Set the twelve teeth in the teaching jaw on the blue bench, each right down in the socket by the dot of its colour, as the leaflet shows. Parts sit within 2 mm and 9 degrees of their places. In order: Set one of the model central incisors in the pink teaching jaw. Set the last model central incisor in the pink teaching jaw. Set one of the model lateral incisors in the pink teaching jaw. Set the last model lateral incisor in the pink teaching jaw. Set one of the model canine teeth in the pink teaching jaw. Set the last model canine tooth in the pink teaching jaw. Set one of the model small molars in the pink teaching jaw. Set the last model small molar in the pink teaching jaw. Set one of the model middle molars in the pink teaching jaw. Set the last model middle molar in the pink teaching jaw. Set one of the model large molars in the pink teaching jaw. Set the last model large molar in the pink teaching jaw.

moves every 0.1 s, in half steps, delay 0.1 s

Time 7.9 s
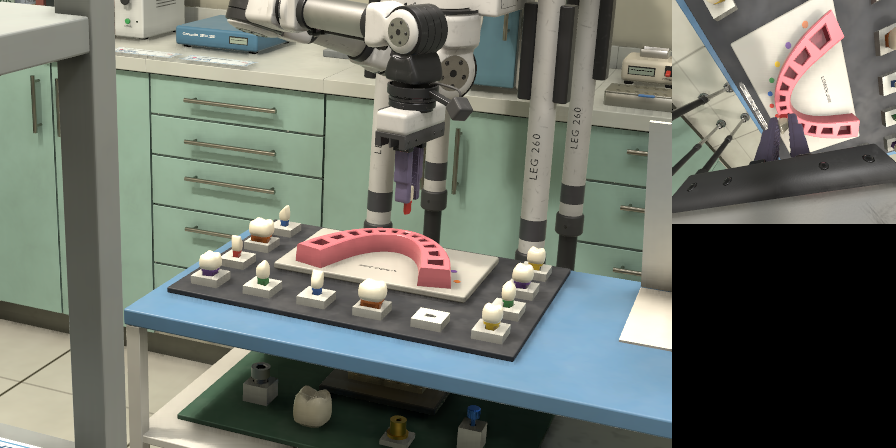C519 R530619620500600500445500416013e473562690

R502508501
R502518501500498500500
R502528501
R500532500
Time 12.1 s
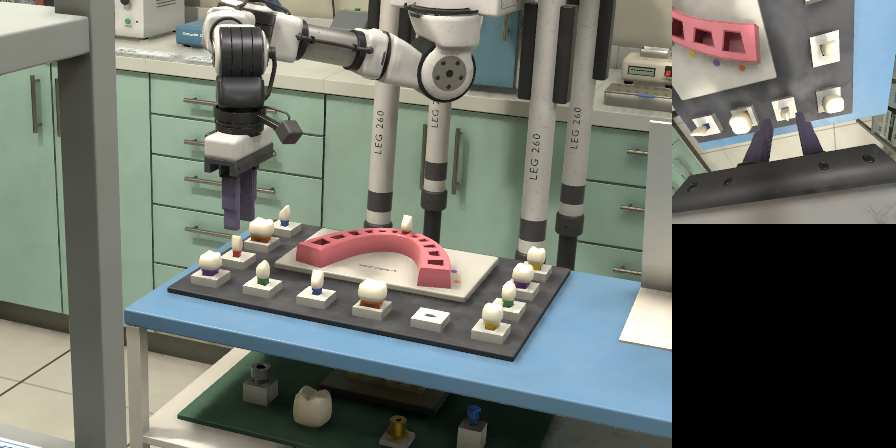C519 R473626610500600501461501408032e466573699

R502526496498500499500
R502536496
R501536498
R501530498
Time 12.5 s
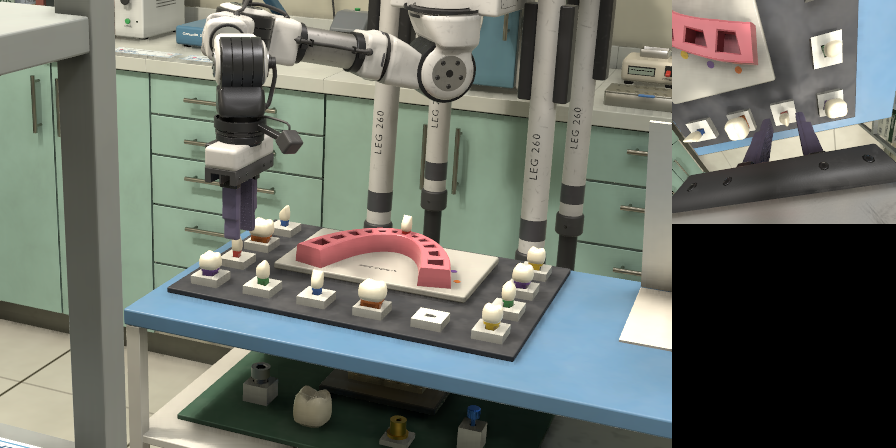C519 R473631609500600500461500408032e466575699

R500520500
R500510500
hold
hold
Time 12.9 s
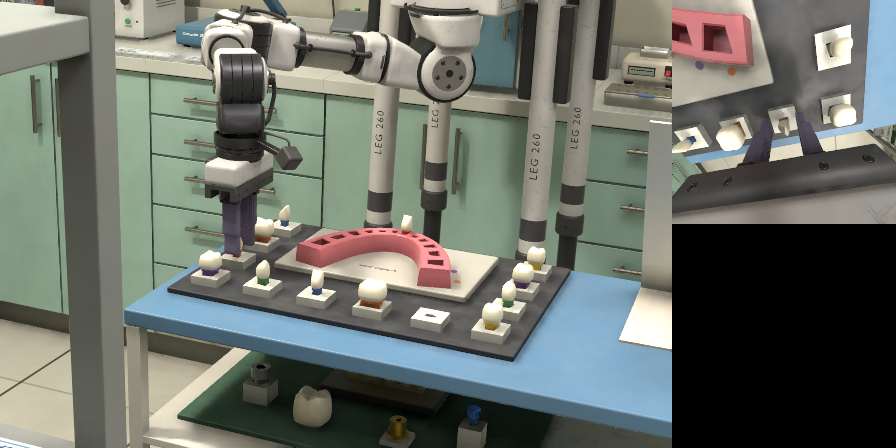C519 R473635609500600500461500408032e465578699

R500502500500500500477
hold
hold
hold
hold
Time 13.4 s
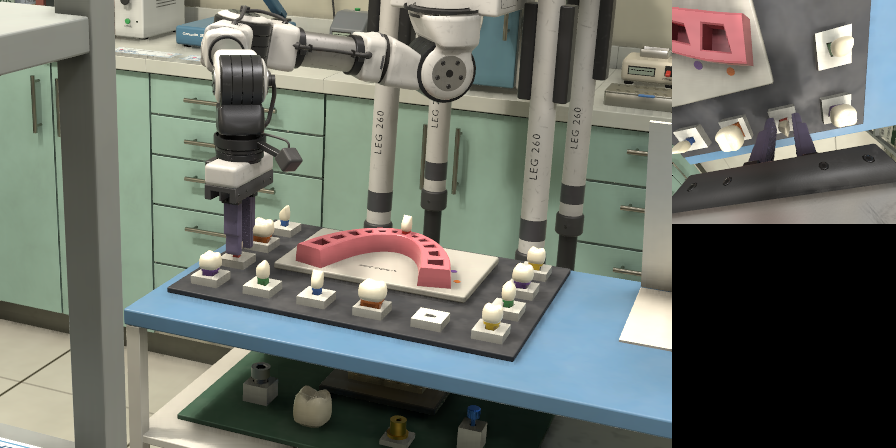C519 R473636609500600500461500408015e465578699

hold
hold
R500498500500500500495
hold
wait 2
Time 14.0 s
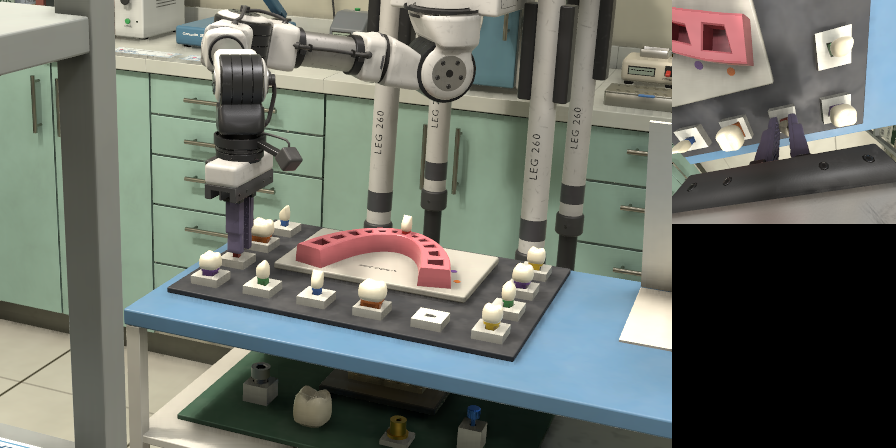C519 R473635609500600500461500408013e465578699

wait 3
R502482501
R502460501
R506436501500508500500
R513426502500518500500
R524438505500538500500
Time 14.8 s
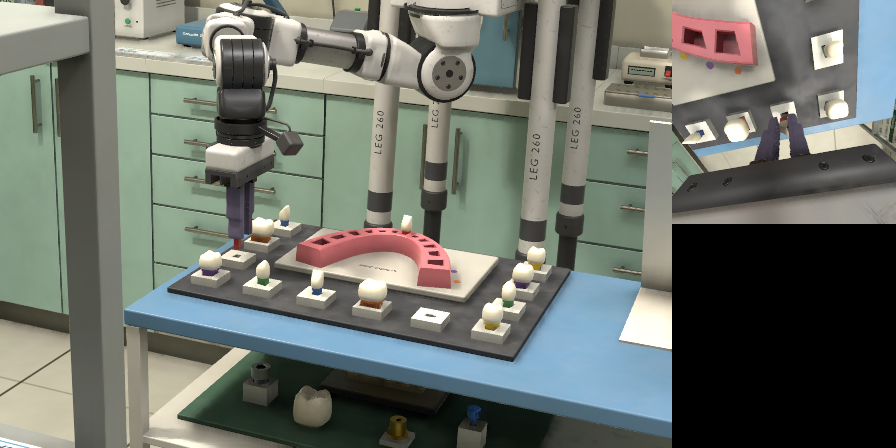C519 R473628609500600500460500408013e466574699

R536458509500556500500
R547480509502576501500
R555492511500588500500
R558500513500594500500
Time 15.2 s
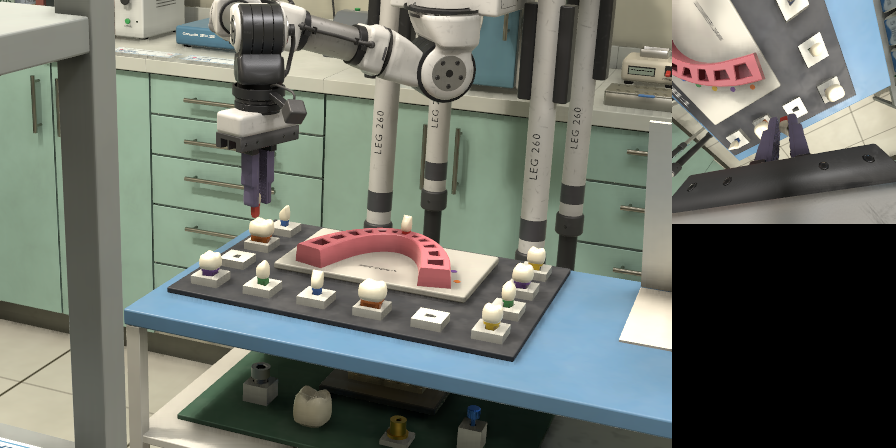C519 R480619611500600500430500429013e467567700

R560500514500596500500
R558498513500596500500
R560500514500596500500e505486498
R558500513501598498500e501502494
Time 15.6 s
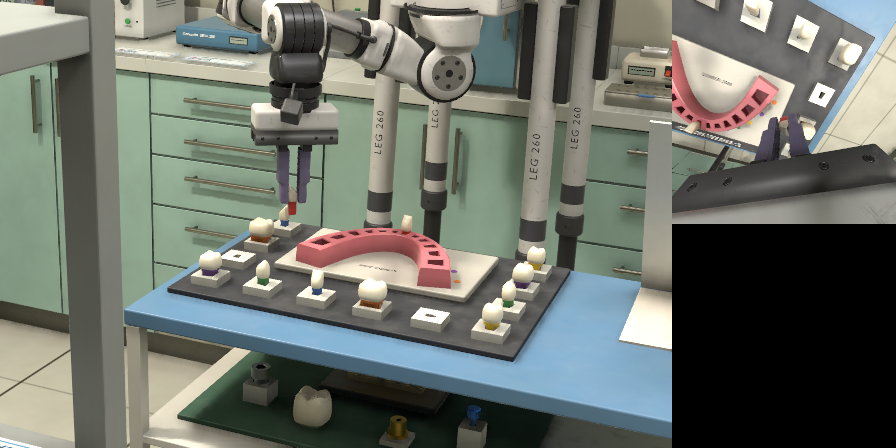C519 R492619614499600500401499487013e469561701

R560500514501598498500e502502492
R560500514500598500500e503504490
R560500514500596500500e504498491
R558500513500596500500e504504487
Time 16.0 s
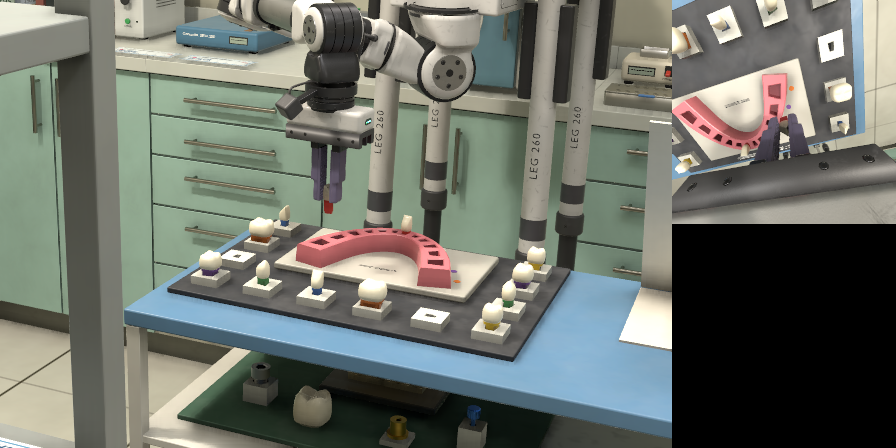C519 R504619616500600501415499552013e470561699

R558500513500596500500e507498486
R560500514500596500500e506502483
R558500513502594501500e508502479
R552500512502586501500e509496482
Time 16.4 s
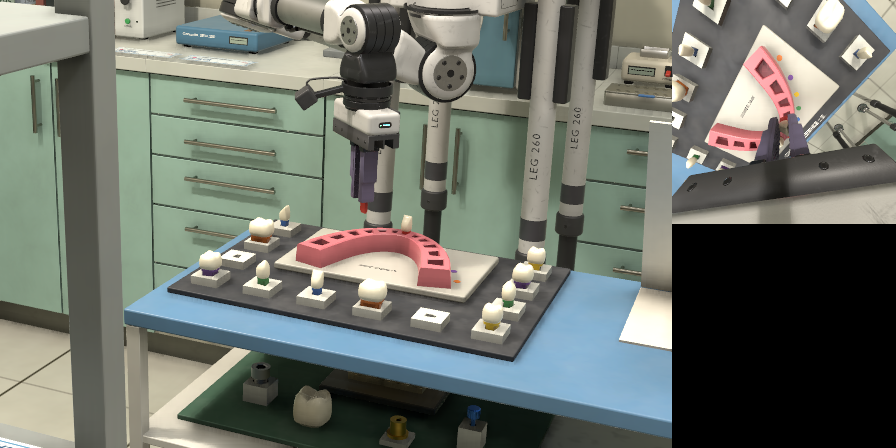C519 R516619619500600500465499594013e471561697

R542500509500572500500
R530498506500550500500
R518500504500532500500
R510500503
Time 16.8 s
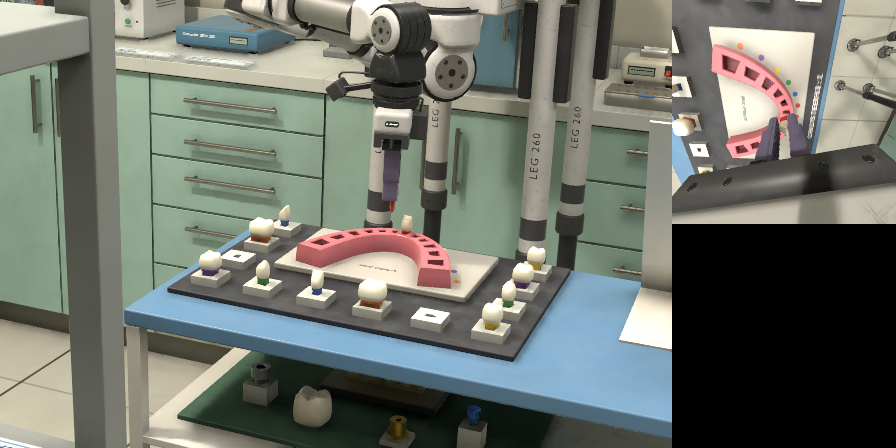C519 R524619621499600501515499599013e473559694

R504500502500506500500
R500500500
hold
hold
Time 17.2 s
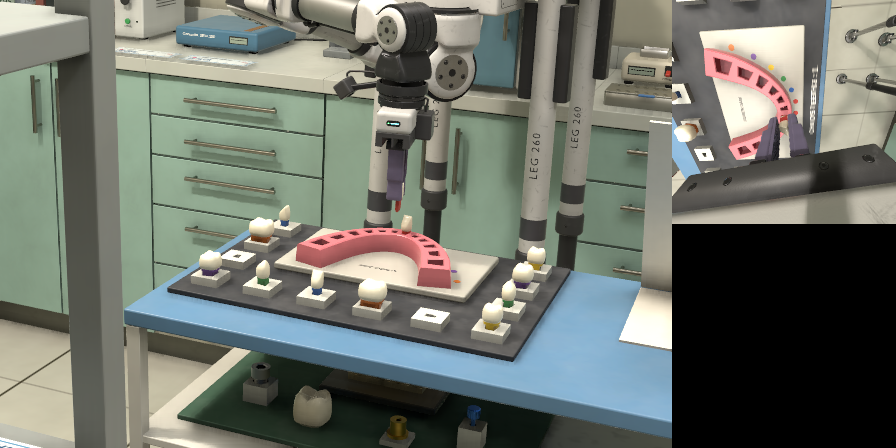C519 R526619621499600501522499598013e473558694

R497510501
R496520503499500497500
R496528503
R497530501
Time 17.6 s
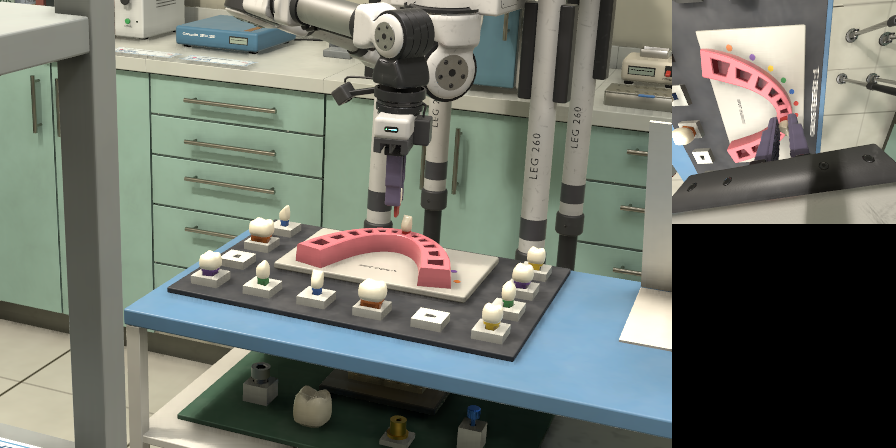C519 R525621622500600501522499598013e473559694

R498530499
R500528500
R500524500
R500520500
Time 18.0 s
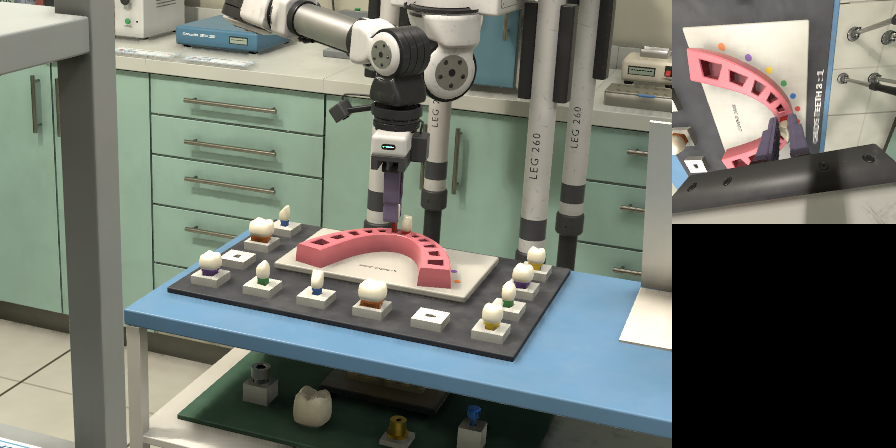C519 R525627622501600501522499598013e472562694

R498516499499500502500
R498512499
hold
hold
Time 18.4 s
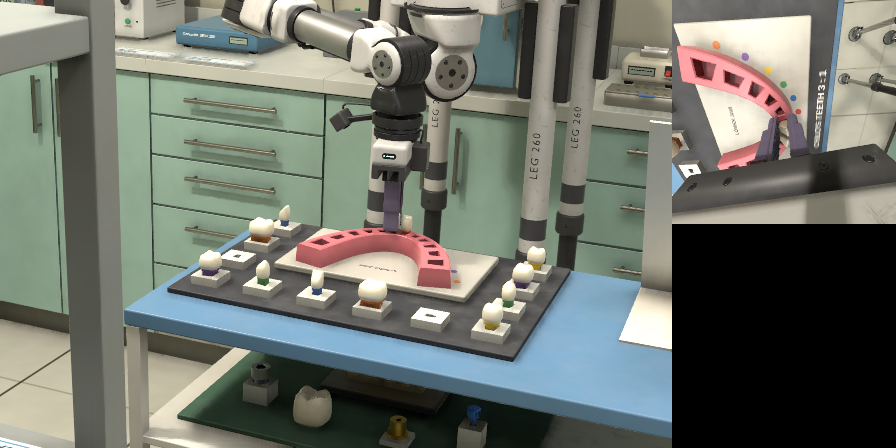C519 R525630622500600501522499598013e471563694

hold
R498500499500500500514
R498500499500500500512
hold
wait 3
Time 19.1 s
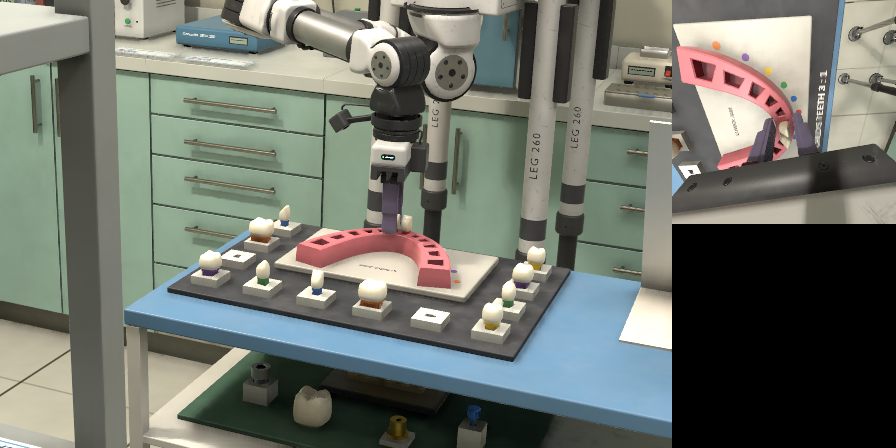C519 R525630622500600501522499598025e471563694

hold
hold
R500490500
R500476500
R499462497
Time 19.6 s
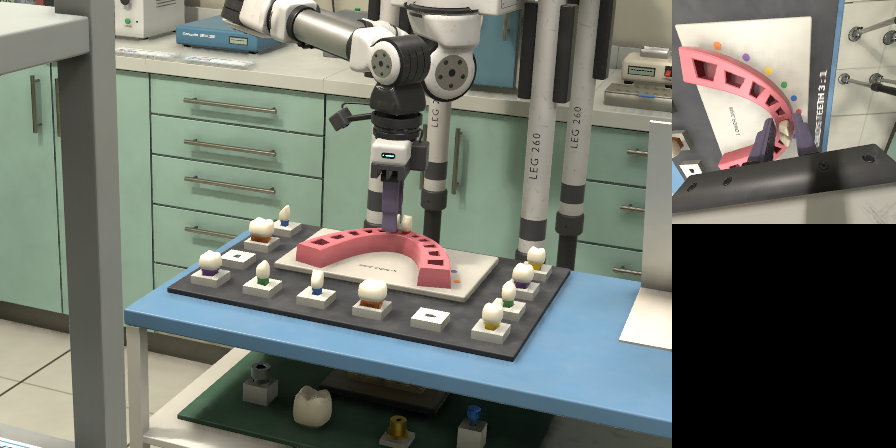C519 R525629622500600501522499598025e471563694

R495458491500502500508
R487466476
R475480459500504500500
R462494437502508501500e512514466
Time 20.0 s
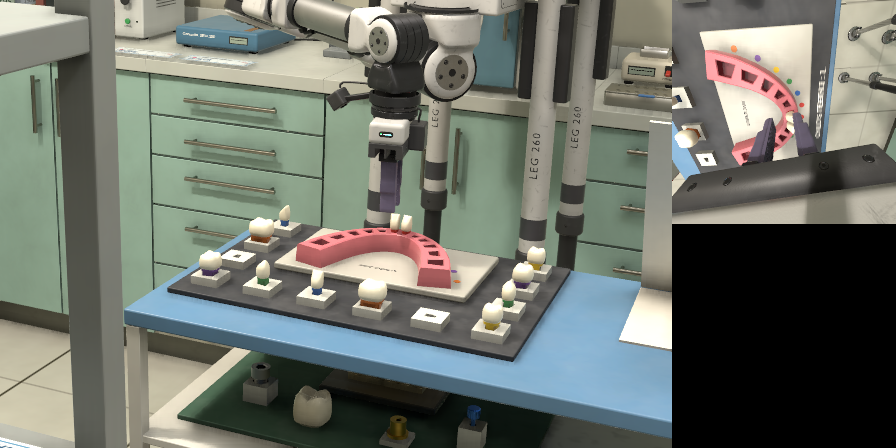C519 R523622619500600501523499597029e473560694

R451498418500510500500
R445500408500510500500
R442500405499512502500
R441506402499512502500
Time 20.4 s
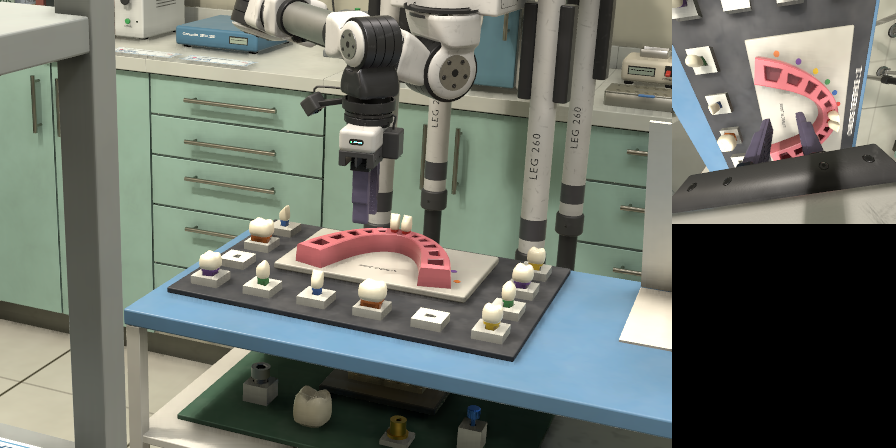C519 R513621602501600502529498596033e476562685

R443512403497510501500
R448520415497510501500
R457522428497508501500
R469522449499506502500
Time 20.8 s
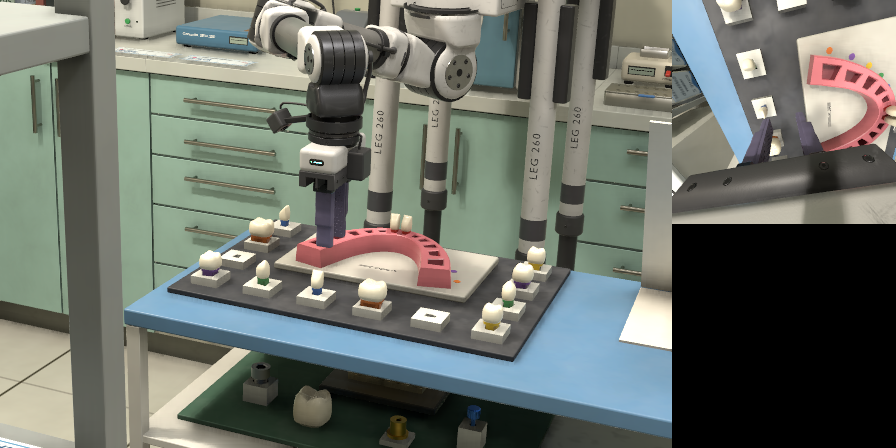C519 R501624582500600501537499593033e485568671

R480516468
R490510484
hold
hold
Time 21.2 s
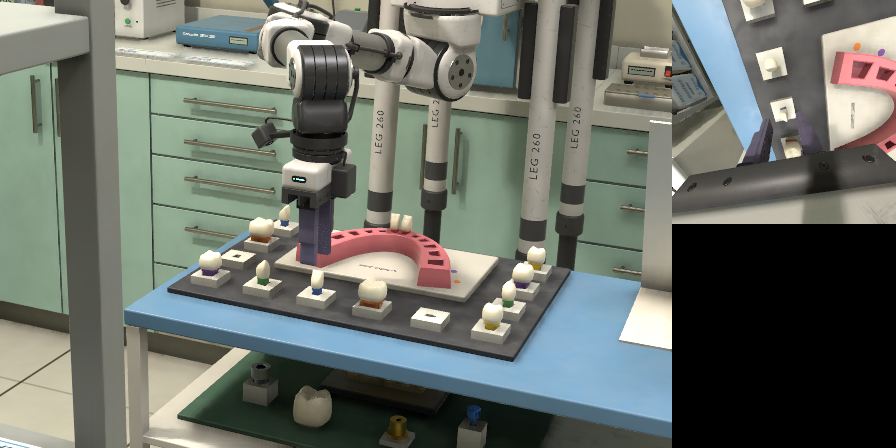C519 R499626578500600501538499593033e488570667

hold
R499512502498502499500
R499526502
R498536499
R499536497499500502500
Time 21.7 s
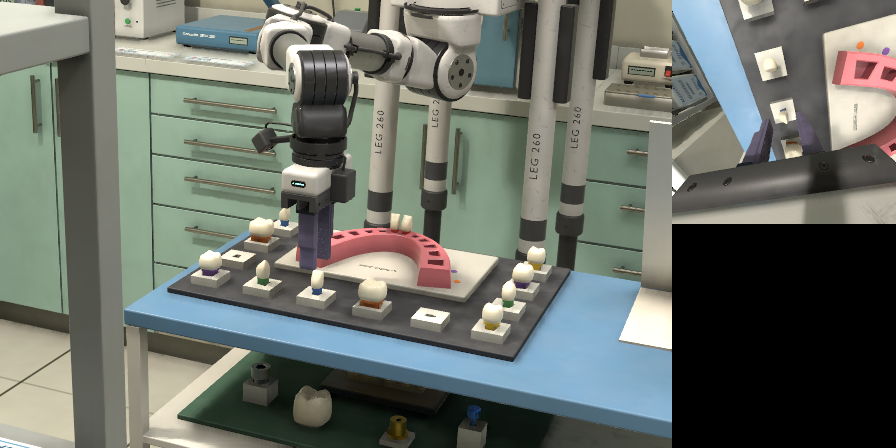C519 R499630578500600500539500592033e486572668

R500530500
R499522502
R499510502
R500504500
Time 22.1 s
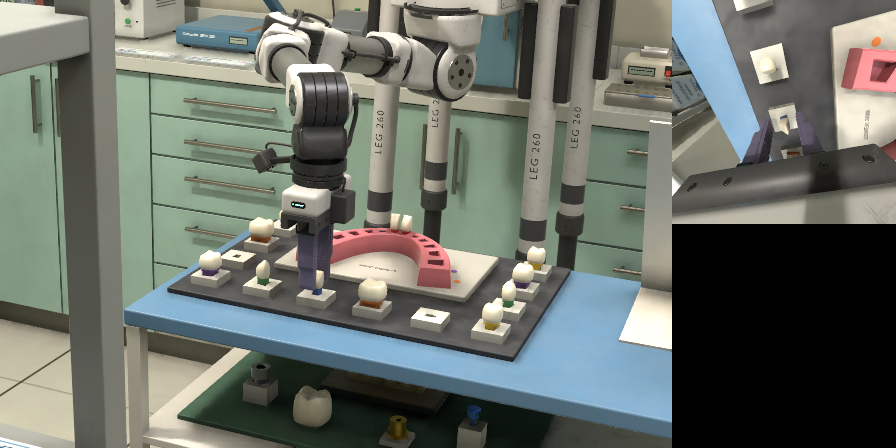C519 R498635578499600500539500592033e486574668

hold
R500500500500500500476
hold
hold
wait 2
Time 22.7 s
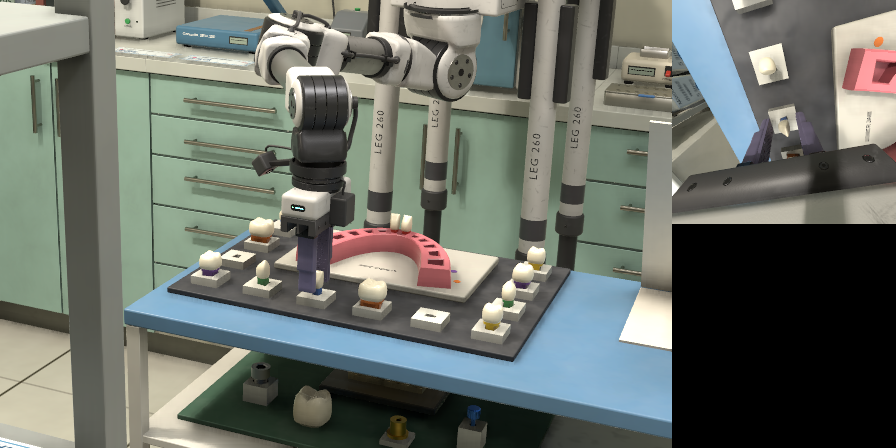C519 R498635578499600500539500592033e486574668

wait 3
R500500500500500500495
hold
hold
R500480500
R502458501
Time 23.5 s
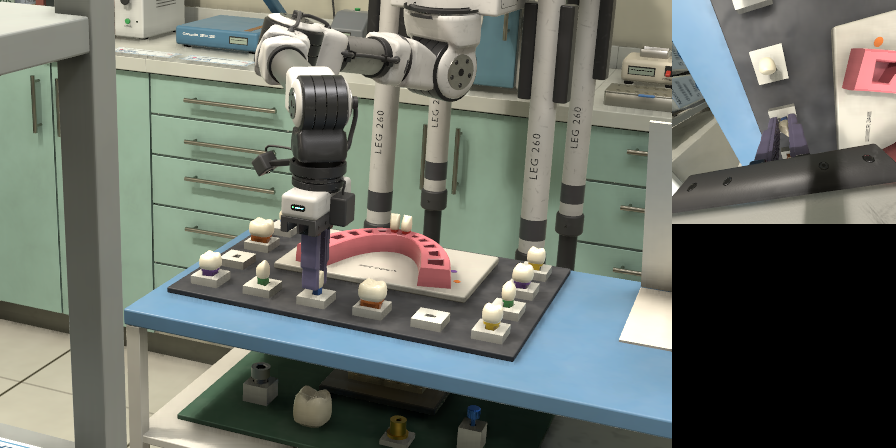C519 R498635578499600500539500592013e486574668

R506434510500496500500
R513428524500492500500
R522438546500486500500
R534458568501480498500
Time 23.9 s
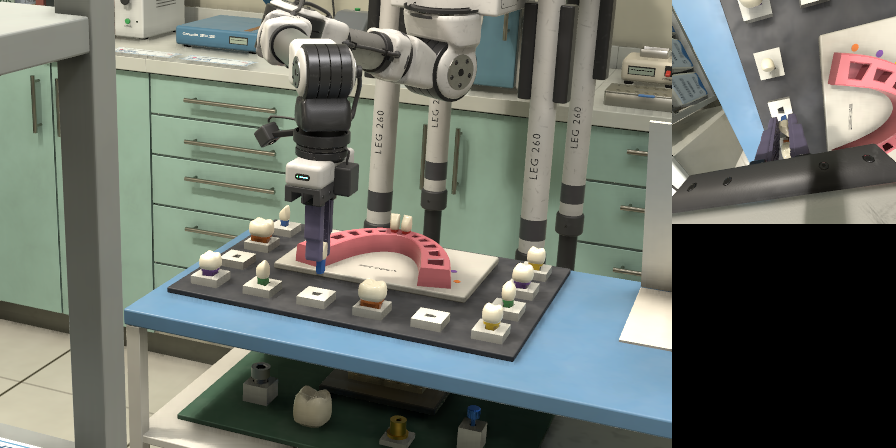C519 R500624580499600500536501593013e486569670

R546480589503472499500
R555494602503466499500e455484569
R559500611503464499500e456490572
R557500610501464498500e462492568
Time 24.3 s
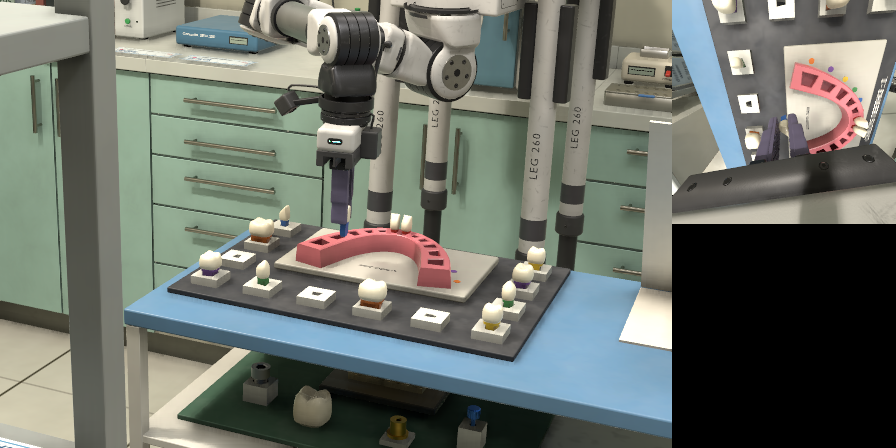C519 R508619597499600500519500598013e478563682

R551500601501468498500e471492559
R544502584503474499500e477498547
R531502560503482499500e489496528
R520502536503488499500e494496517
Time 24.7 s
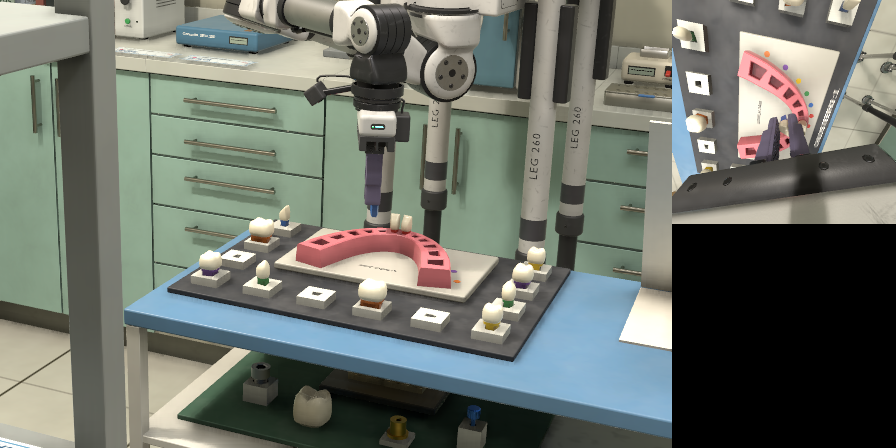C519 R518619617499600500497500600013e472561694

R509500518e496500509
hold
hold
hold
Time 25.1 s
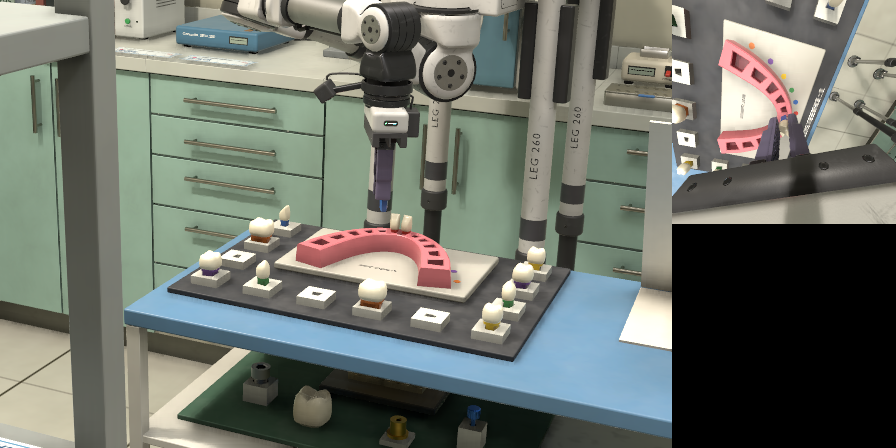C519 R521619622500600501492499600013e471561697

R501510498
R501518498
R500528500
R498530499
